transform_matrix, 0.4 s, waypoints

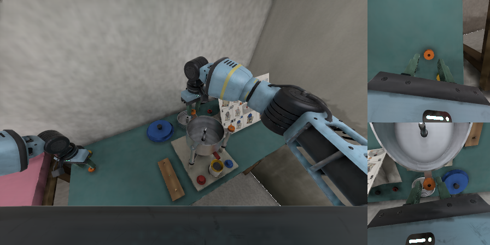R 590 -46 229, 0 1 -100, -56 83 1, 37. L 393 470 53, 0 0 -100, 4 100 0, 46. Base. Camera 145 0 634, 67 0 -74, 0 -100 0
right matrix: -0.826 -0.563 -0.003 0.590 -0.563 0.826 0.005 -0.046 -0.001 0.006 -1.000 0.229; gripper: 0.037
left matrix: -0.999 0.037 0.001 0.393 0.037 0.999 -0.002 0.470 -0.001 -0.002 -1.000 0.053; gripper: 0.046
base: 0.000 0.000 0.000

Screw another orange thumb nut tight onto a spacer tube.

right matrix: -0.089 -0.996 -0.002 0.591 -0.996 0.089 0.005 -0.045 -0.005 0.002 -1.000 0.229
left matrix: -0.999 0.037 0.001 0.393 0.037 0.999 -0.002 0.471 -0.001 -0.002 -1.000 0.053
